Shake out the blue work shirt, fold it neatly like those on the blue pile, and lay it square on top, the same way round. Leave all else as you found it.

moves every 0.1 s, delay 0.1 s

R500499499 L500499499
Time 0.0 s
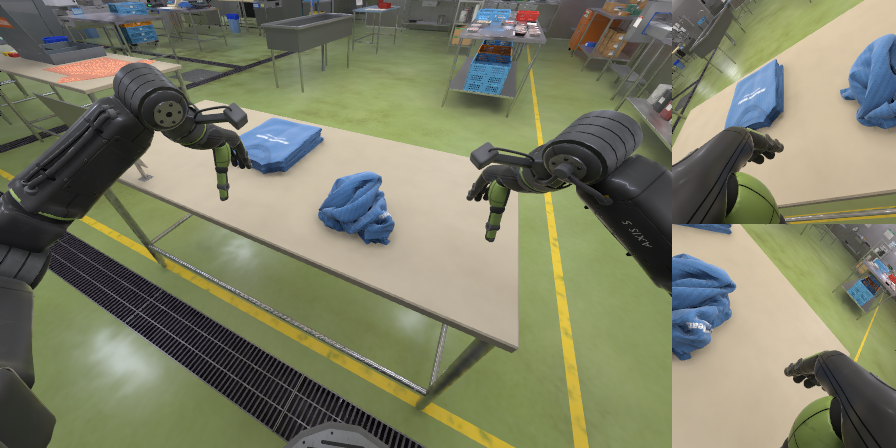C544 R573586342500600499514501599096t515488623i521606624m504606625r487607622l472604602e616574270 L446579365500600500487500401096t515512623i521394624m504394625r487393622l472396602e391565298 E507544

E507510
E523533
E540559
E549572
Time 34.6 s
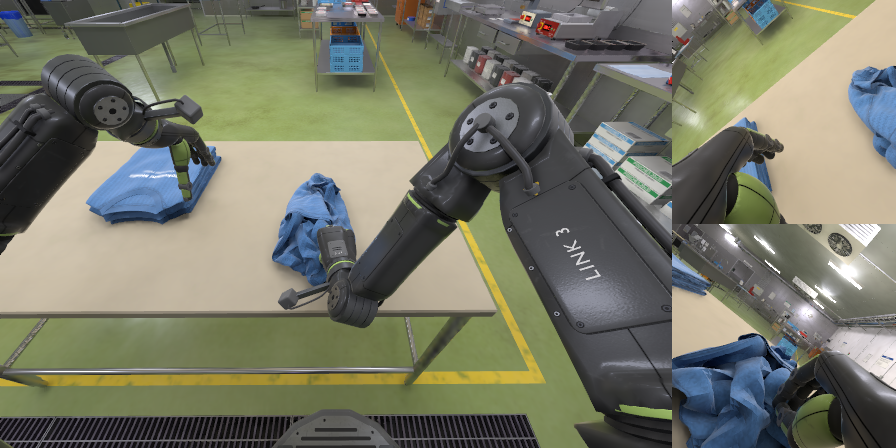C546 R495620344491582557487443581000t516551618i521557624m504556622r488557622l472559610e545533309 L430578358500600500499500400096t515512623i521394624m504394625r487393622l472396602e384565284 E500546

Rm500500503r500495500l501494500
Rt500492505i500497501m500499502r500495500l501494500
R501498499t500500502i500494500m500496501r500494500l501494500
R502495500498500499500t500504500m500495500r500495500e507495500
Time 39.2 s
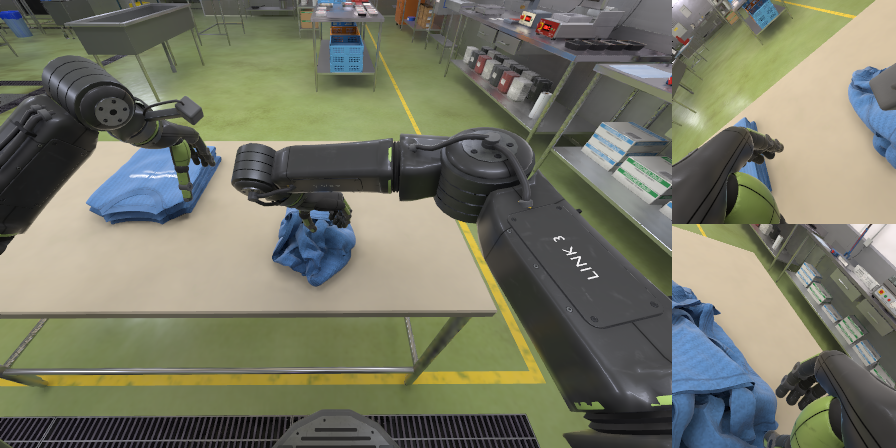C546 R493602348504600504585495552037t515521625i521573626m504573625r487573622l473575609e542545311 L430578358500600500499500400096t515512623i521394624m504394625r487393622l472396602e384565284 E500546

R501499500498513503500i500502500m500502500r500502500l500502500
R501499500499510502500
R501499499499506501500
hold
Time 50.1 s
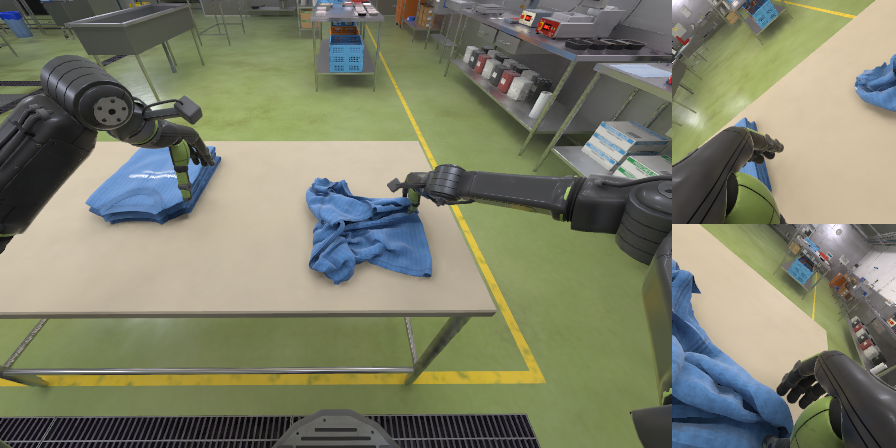C546 R554623387500598518501482598043t515518624i521576625m504576625r487577622l472579609e599553298 L430578358500600500499500400096t515512623i521394624m504394625r487393622l472396602e383565284 E500546

Rt500499500
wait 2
R501490499
R502479499
R506470499
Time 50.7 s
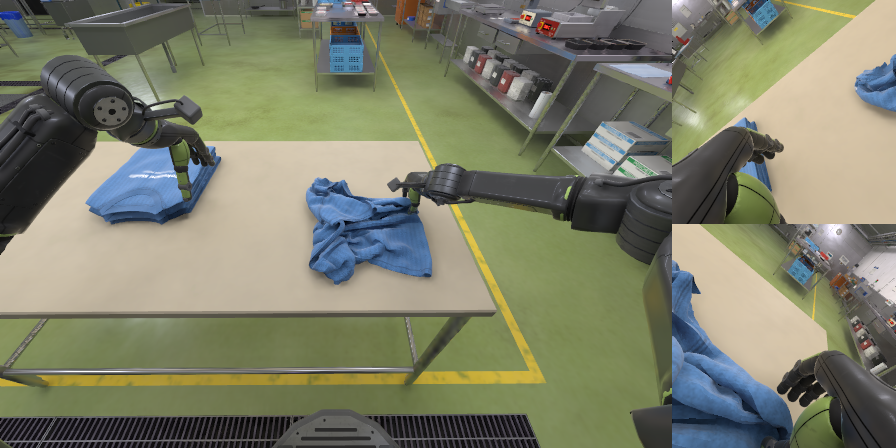C546 R554622387500598518501482598046t515516624i521577625m504577625r487579622l472580609e599552298 L430578358500600500499500400096t515512623i521394624m504394625r487393622l472396602e383565284 E500546

R509466498t500499500i500501500m500501500r500501500l500501500
R515467499
R520471499t500498500i500502500m500502500r500502500l500502500e509484491
R527475499
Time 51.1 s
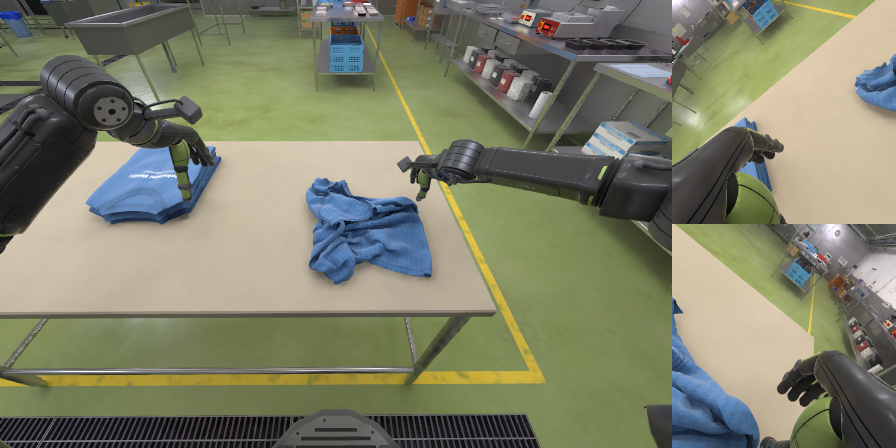C546 R558609387500598518501482598048t515515624i521578625m504578625r487579622l472581609e603545295 L430578358500600500499500400096t515512623i521394624m504394625r487393622l472396602e383565284 E500546

R532477499i500502500m500502500l500502500
R531483499
R524489499
R513495499
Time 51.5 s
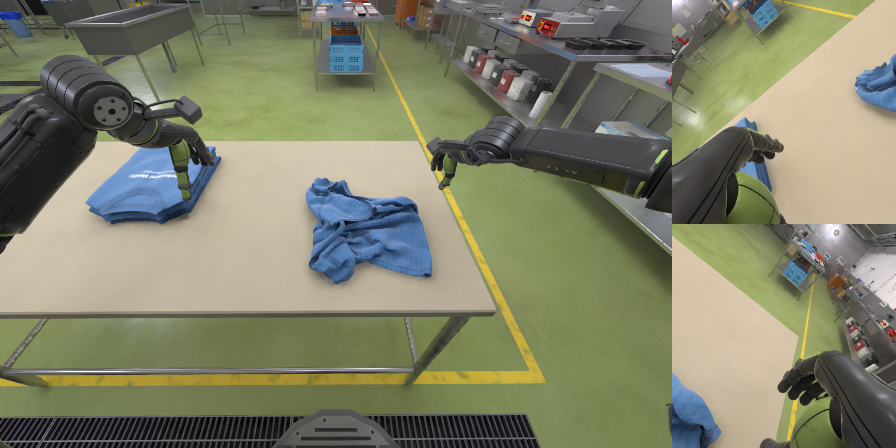C546 R570599387500598518501482598051t515514624i521580625m504580625r487580622l472583610e608541289 L429578358500600500499500400096t515512623i521394624m504394625r487393622l472396602e383565284 E500546

R504498499
hold
hold
hold
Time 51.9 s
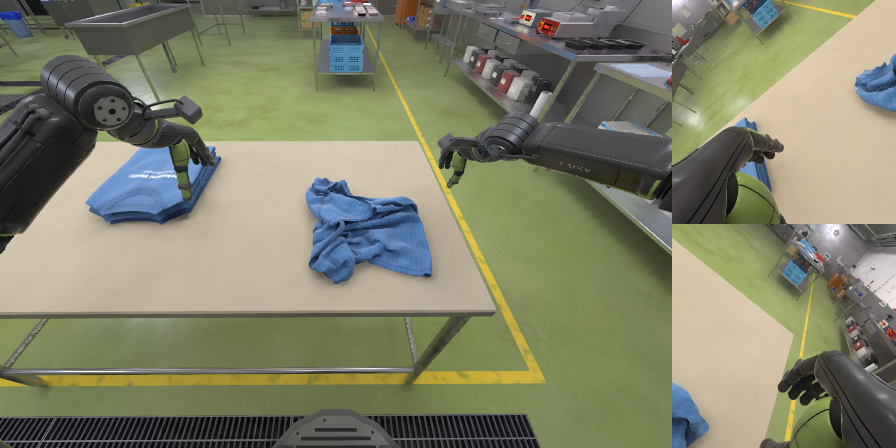C546 R574598387500598518501482598051t515514624i521580625m504580625r487580622l472583610e609541288 L429578358500600500499500400096t515512623i521394624m504394625r487393622l472396602e383565284 E500546

hold
hold
R499499498
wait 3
L510499501t500497501i500502501m500501500r500502500l500501501
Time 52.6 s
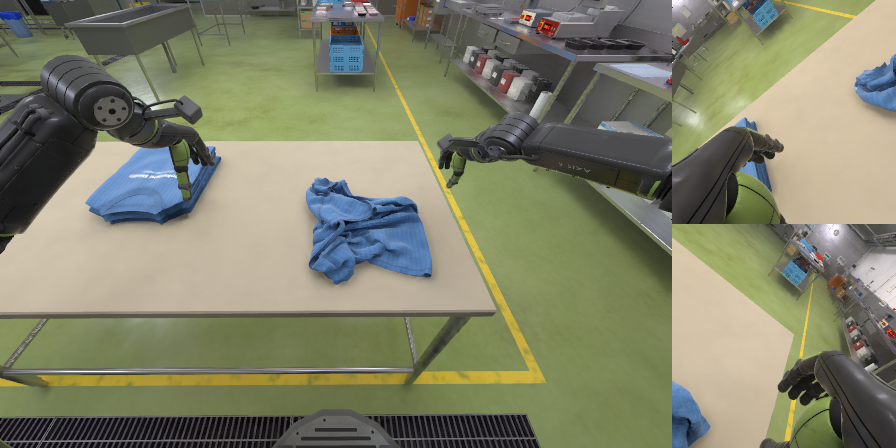C546 R574598387500598518501482598051t515514624i521580625m504580625r487580622l472583610e609541288 L430578358500600500499500400096t515512623i521394624m504394625r487393622l472396602e383565284 E500546

L520499503t500491502i500504501m500503500r500505500l500503502
L532500506t500497501i500501500m500501500
L540502508t500487503i500507502m500506500r500506500l500505502
L543503508t500498500i500505500l500503501
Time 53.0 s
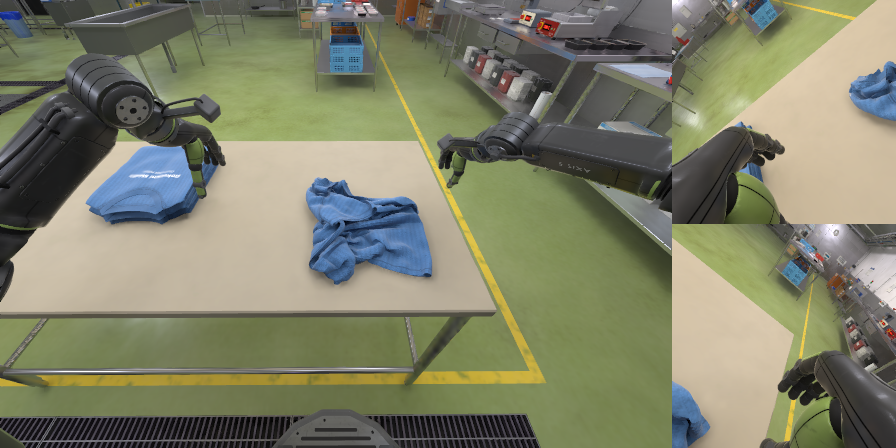C546 R574598387500598518501482598051t515514624i521580625m504580625r487580622l472583610e610541288 L438578360500600499499499400094t515506625i521398625m504396625r487398622l472398604e388565289 E500546

L542504508i500506500m500505500r500505500l500502501
L541505508m500505500r500504500l500503502
L541507508t500500499i500504500m500505500r500505500l501506503
L540507508t500498499i500505500m500505500r500505500
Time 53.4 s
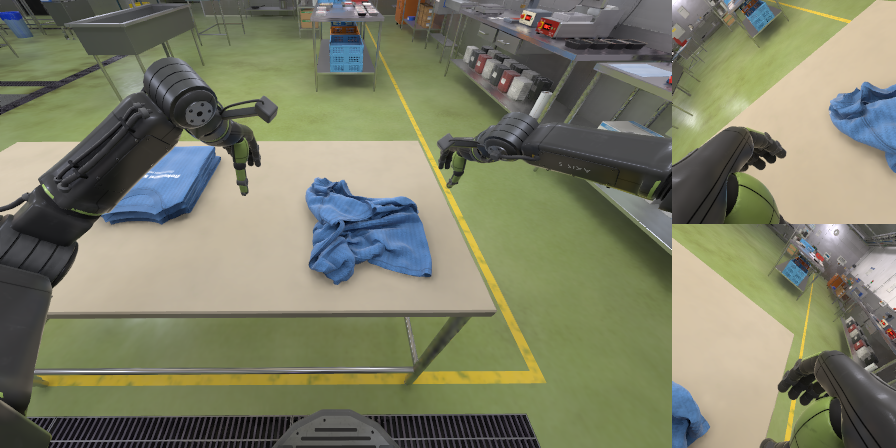C546 R574598387500598517501483598051t515514624i521580625m504580625r487580622l472583610e609541287 L456581364500600499499499400085t515503625i521404625m504402625r488403622l472402605e400566299 E500546

L540507508t500491500i500505500m500505500r500505500e529499516
L539508508501500500500t500496500i500504500m500505500r500505500l500504501
L538509507502500500500t500495500i500505500m500505500r500505500l500504501
R499498499 L538511507504500500500t500496500i500505500m500505500r500505500l500505501
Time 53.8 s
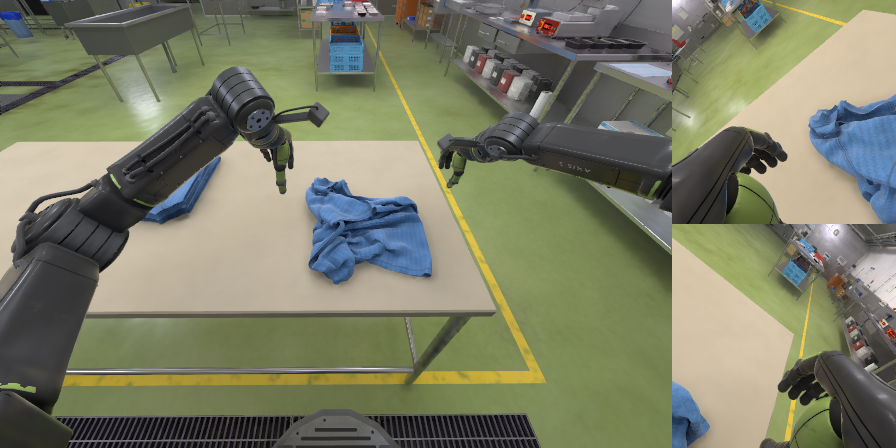C546 R574598387500598518501482598051t515514624i521580625m504580625r487580622l472583610e609541287 L474584368500600499499499400073t515497625i521410625m504408625r488409622l473408608e414566306 E500546

L537514507506500500500i500505500m500505500r500505500l500505501
L537516507507500500500t500496500i500505500m500505500r500505500l500504500
L536518507507501499500t500496500i500505500m500505500r500505500l500505500
L535521507507501499500t500496500i500505500m500505500r500505500
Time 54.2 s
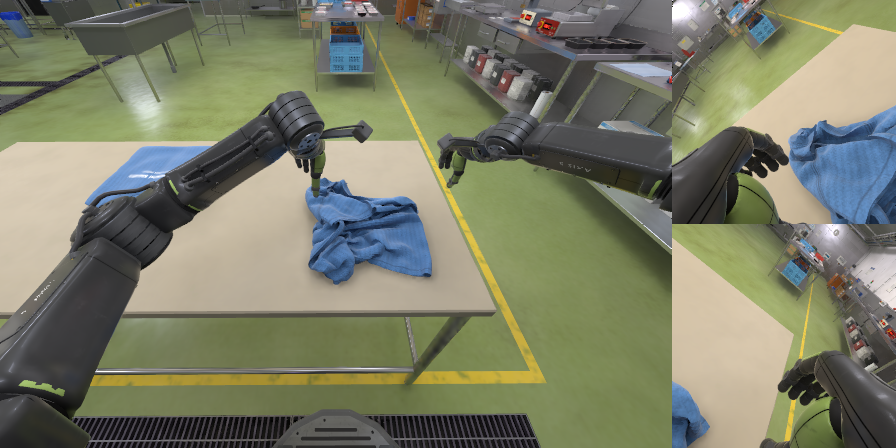C546 R574598387500598518501482598051t515514624i521580625m504580625r487580622l472583610e609541287 L491591371500600507499507400063t515493625i521416625m504415625r488416622l473415609e426569310 E500546

L533522506506500500500t500496500i500505500m500505500r500504500l500504500e526508502
L527518505505500500500t500496500m500505500r500503500l500502500
L519512503504500500500t500496500m500503500
L509506501503500500500t500496500
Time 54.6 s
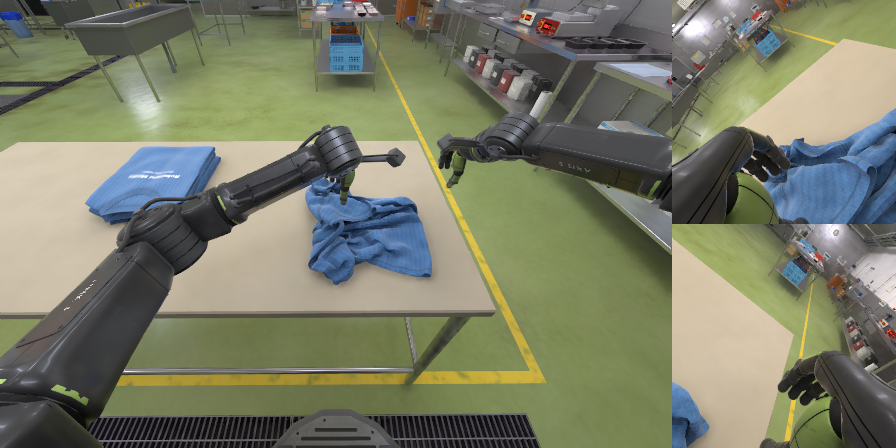C546 R573598387500598518501482598051t515514624i521580625m504580625r487580622l472583610e609541287 L506600375500599515498515401052t515488625i521422625m504421625r488421622l473419609e437573311 E500546

Lt500496500i500502500m500501500
Lt500498500i501500500
Li500499500
Li500499500
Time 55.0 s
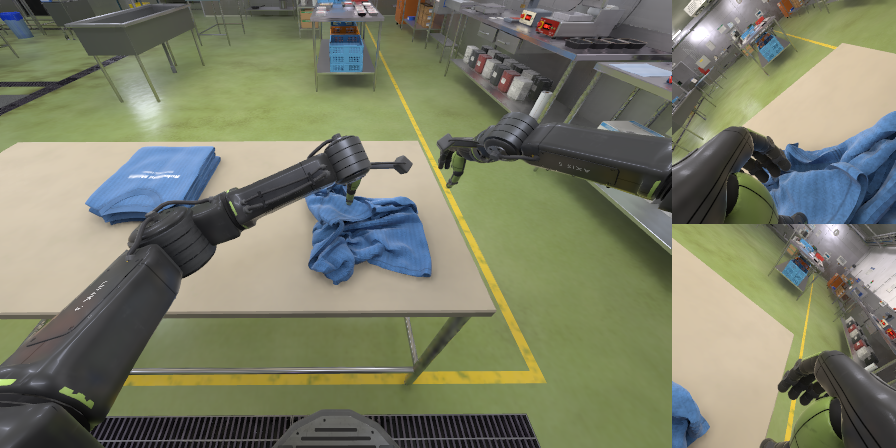C546 R573598387500598518501482598051t515514624i521580625m504580625r487580622l472583610e609541287 L508602375500598517498517402046t515484625i521423625m504423625r488422622l473419609e439574310 E500546

Lm500499500
L499498498
hold
L498498498
hold
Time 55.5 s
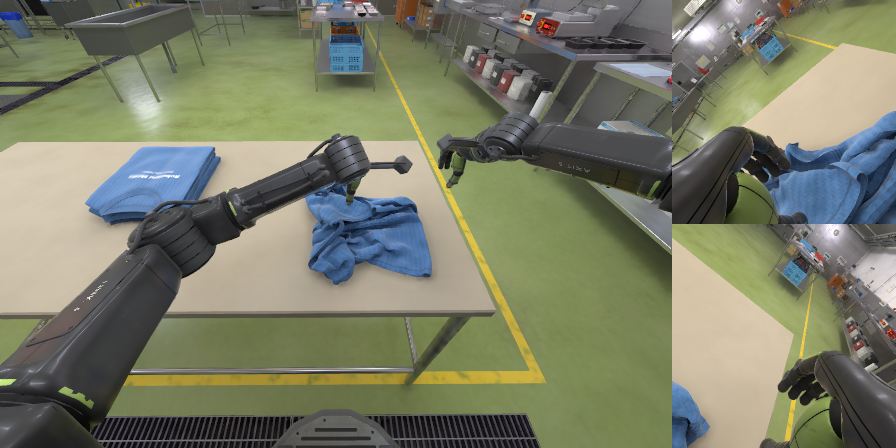C546 R573598387500598518501482598051t515514624i521580625m504580625r487580622l472583610e609541287 L508602375500598517498517402047t515484625i521422625m504422625r488422622l473419609e439574310 E500546

hold
hold
L503499497503500500500m500501500l500501500
L507500494507500500500t500499500m499500500r500501500
L511501491510500500500t500494500i500503500m500501500l500501500
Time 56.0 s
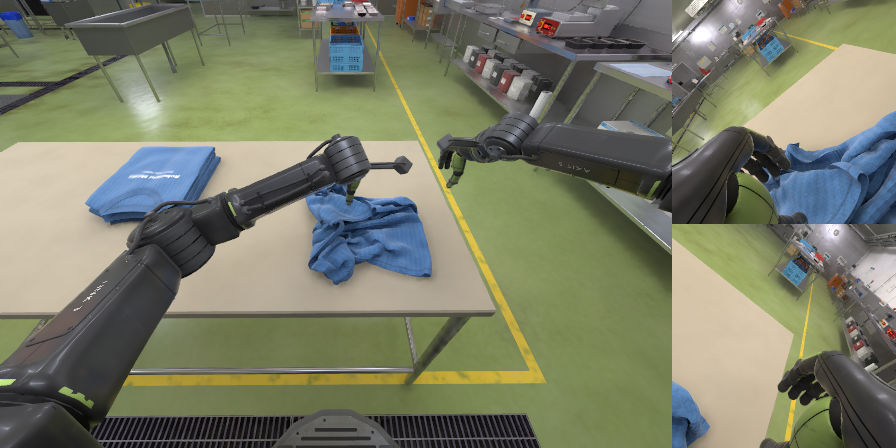C546 R573598387500598518501482598051t515514624i521580625m504580625r487580622l472583610e609541287 L509602375500598519499519402047t515484625i521422625m504422625r488422622l473420609e439574310 E500546

L514502490513500499500t500499500i500501500r500502500l500502500
L515504490515500499500t500496500i500503500m500502500l500501500
L513505490515500500500t499500500i500501500m500501500r500502500l500502500
L512506491515500500500m500502500l500501500
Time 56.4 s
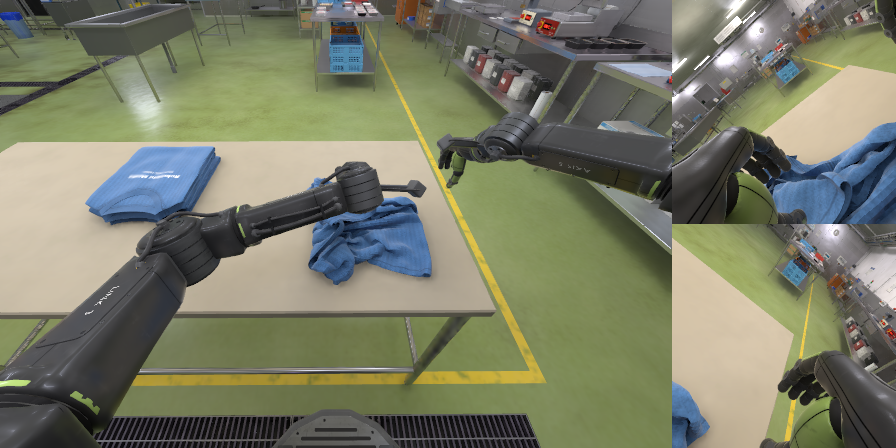C546 R573598387500598518501482598051t515514624i521580625m504580625r487580622l472583610e609541287 L515603372501593537499537407043t515481625i521424625m504423625r488423622l473421609e441579309 E500546

L511507493514500500500t500499500i500501500m500501500l500502500e507509497
L510509494514500500500t500500499m500502500r500501500l500501500e508509497
L509510495514500500500e508511496
L508515496510500500500t500501500e509512495
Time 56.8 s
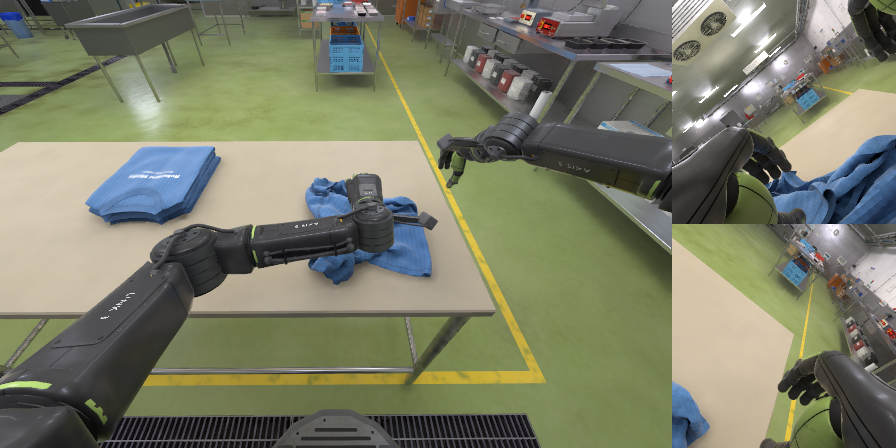C546 R573598387500598518501482598051t515514624i521580625m504580625r487580622l472583610e609541287 L520606369501583556499556417040t515480624i521426625m504425625r488425622l473423609e443583308 E500546

L508521498505500499500e510512494
L506523499
L503521501
L501512508
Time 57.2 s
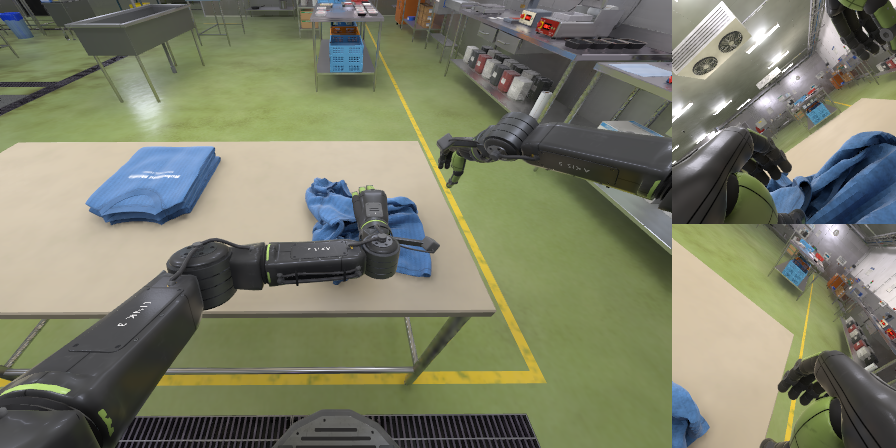C546 R573598387500598518501482598051t515514624i521580625m504580625r487580622l472583610e609541288 L523615369501577564499564423040t515481624i521426625m504426625r488425622l472423609e447588305 E500546

L499504516
L499500520
L499499518
L499499509
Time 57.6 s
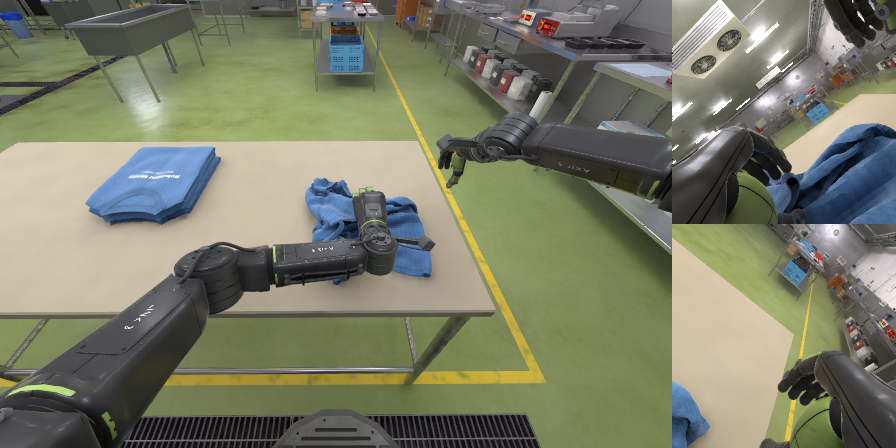C546 R573599387500598518501482598051t515514624i521580625m504580625r487580622l472583610e609541288 L524619375501577564499564423040t515481624i521426625m504426625r488425622l472423609e449589305 E500546

hold
L498498499
hold
hold
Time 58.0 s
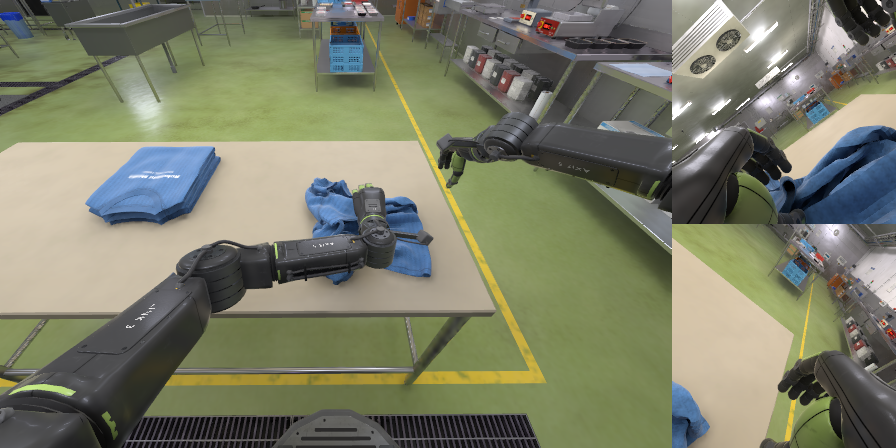C546 R573599387500598518501482598051t515514624i521580625m504580625r487580622l472583610e609541287 L524619378501577564499564423040t515481624i521426625m504426625r488425622l472423609e450589305 E500546

hold
L497499503t500497500i500501500r500506500l500506500
L495499506t501491498i500505499m500502499e500495503
L495499505t500497500i500502500m500501500l500505500
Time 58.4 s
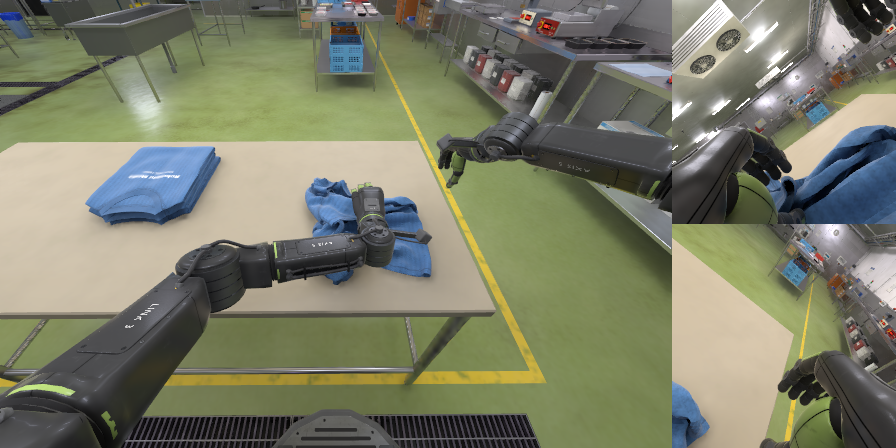C546 R573598387500598518501482598051t515514624i521580625m504580625r487580622l472583610e609541288 L523619379501577564499564423038t515480624i521427625m504426625r488428622l472426609e450589305 E500546

L497498502t501488498i500507499m500504500r500503500l500503500
L499498501t500500501i500502501r500499500l500499500
Lt500495499i500503500m500502500r500502500l500502500
Lt501488497i500507499m500504499r500504500l500504500
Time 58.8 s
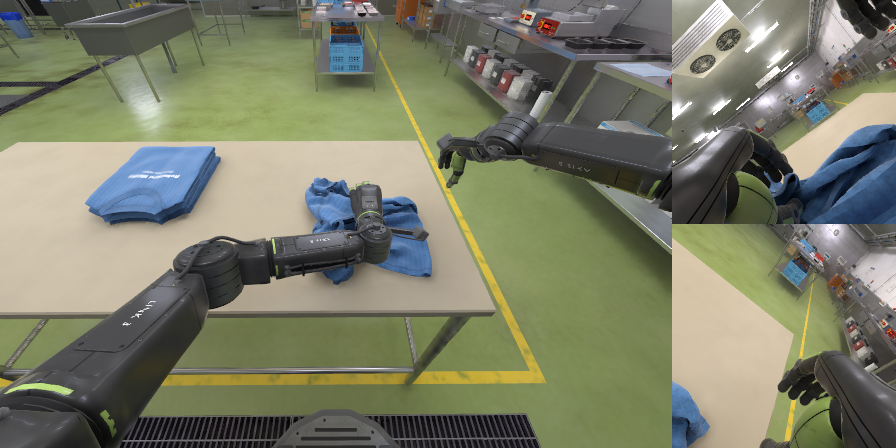C546 R573598387500598518501482598051t515514624i521580625m504580625r487580622l472583610e609541287 L523619381501577564499564423026t516472624i521432625m504430625r488431622l472429609e449587306 E500546

Lt501483495i500510497m500505498
Lm500505499r500503500l500503500
Lt501491497i500506498m500505499r500503500l500503500
hold
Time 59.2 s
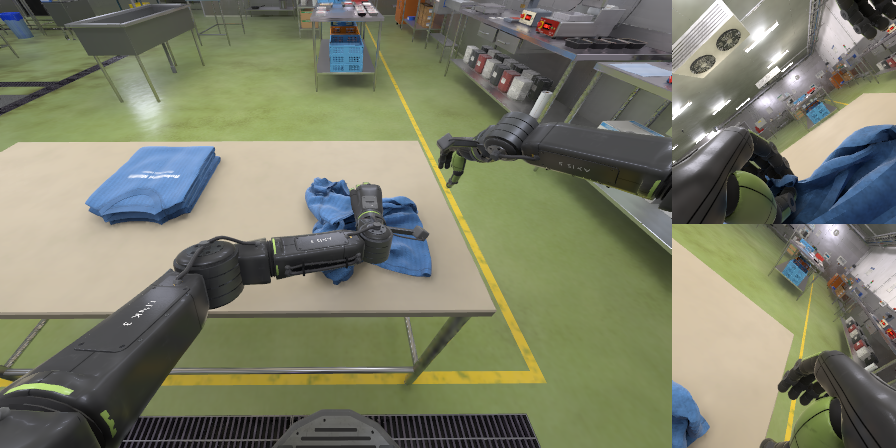C546 R573598387500598518501482598051t515514624i521580625m504580625r487580622l472583610e609541287 L523619381501577564499564423005t516457620i521440623m504435624r488436622l472434609e449587306 E500546

Lt501491497i499506499m500504500r500503500l500503500
Lt501487495i499509498m500504499
Lt501485494i499510497m500505499r500502500l500502500
Lt502484493i500513496m500505499r500503500l500503500
Lt502483492m500505499r500503500
Lt502482491i500515495m500506498r500503500l501503500
Lt502481491r500503500
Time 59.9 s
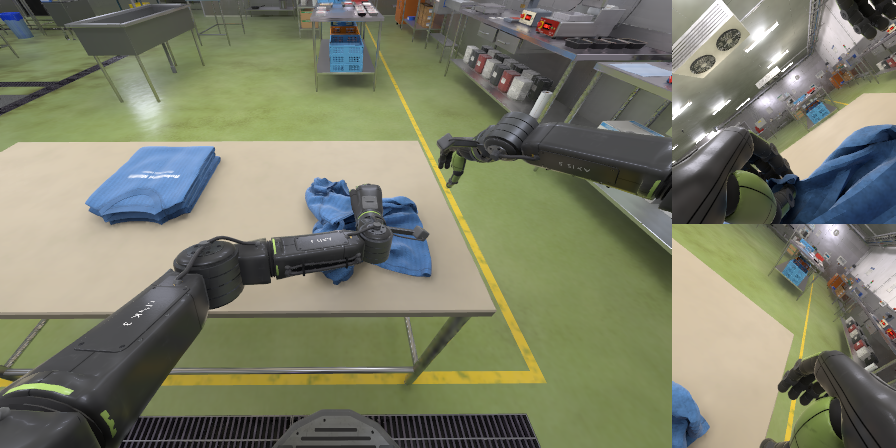C546 R573598387500598518501482598051t515514624i521580625m504580625r487580622l472583610e609541287 L523619381501577564499564423000t517456620i521441624m504440624r488441622l472440609e449587306 E500546

Li499515494m501506498l500502500
Lt502480490i498516494m501506498l500502500
Lm501507498r500501500
hold
Lt503479490i500517494r500501500l500501500
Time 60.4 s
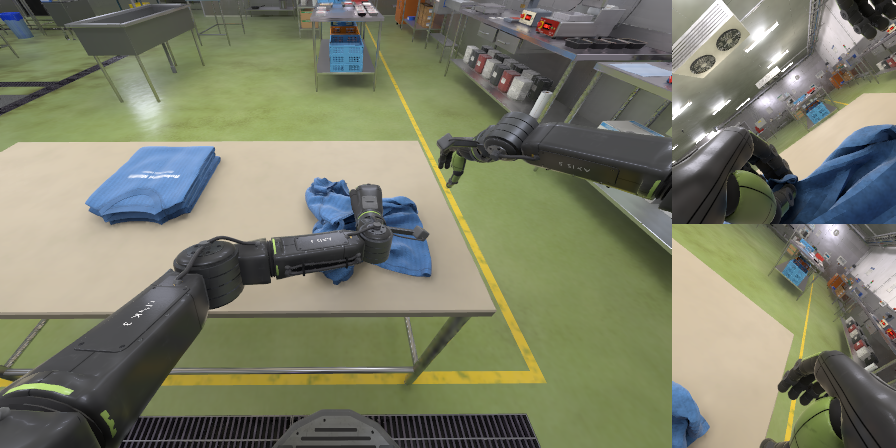C546 R573598387500598518501482598051t515514624i521580625m504580625r487580622l472583610e609541287 L523619381501577564499564423000t516456621i520441625m505441624r488445622l472443609e449587306 E500546

Lr500501500
Lm500507497r500501500l500501500
Lt502478489i500518493m500508497r500502500l500502500
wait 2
Li497518493m500508497
hold
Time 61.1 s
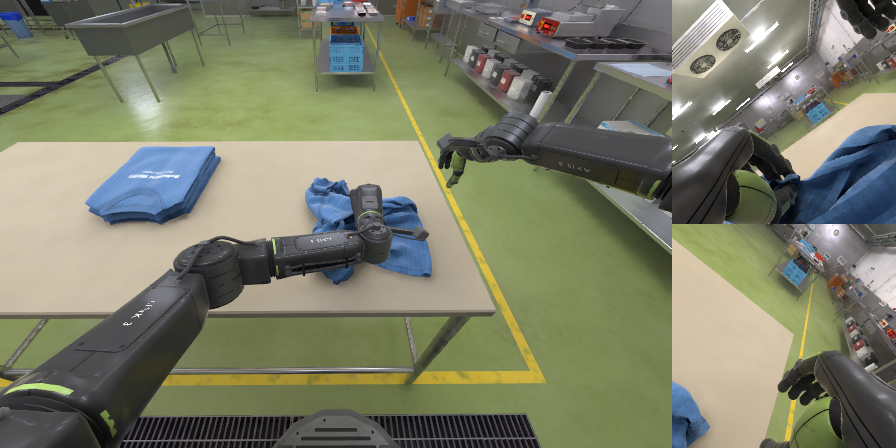C546 R573598387500598518501482598051t515514624i521580625m504580625r487580622l472583610e609541287 L523619381501577564499564423000t517456622i523441625m504441625r488447622l472445609e449587306 E500546

Lt502477488i498519492r500501500
hold
Lm501508496l500501500
Lt502476488
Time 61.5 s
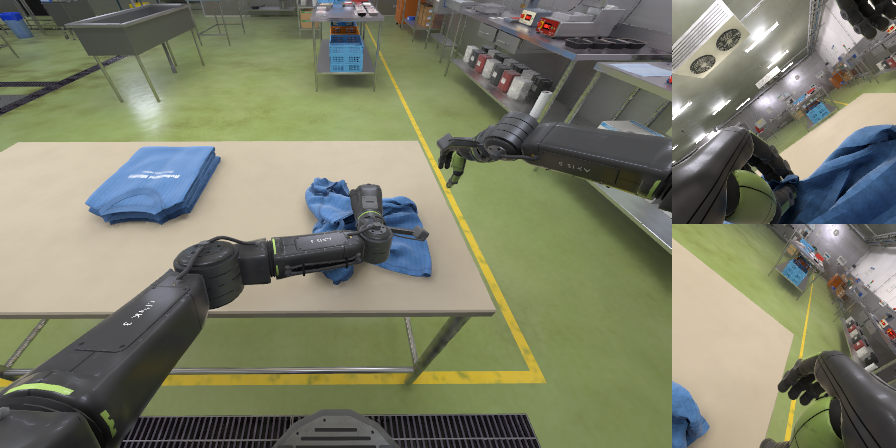C546 R573598387500598518501482598051t515514624i521580625m504580625r487580622l472583610e609541287 L523619381501577564499564423000t517456622i522441626m504442625r488447622l472445609e449587306 E500546

L497493499499500500500
L495483500497500500500
L492472501495500500500
L487462502493500500500
